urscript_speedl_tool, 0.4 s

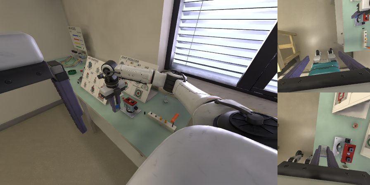R -136 444 464, 0 100 0, 66 0 75, 23. L -163 177 82, 0 100 0, 64 0 77, 128. Base. Head -50 35. Camera 541, 0 57 82, 100 0 0

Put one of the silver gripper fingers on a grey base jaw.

speedl(in_tool([0.004, 0.018, -0.032, 0.01, -0.01, 0.00]), a=5) # right
rq_move(230) # right
speedl(in_tool([0.000, 0.000, 0.000, 0.00, 0.00, 0.00]), a=5) # left
rq_move(0) # left
set_base([0.000, 0.000, 0.000])
set_head([0.00, 0.00])
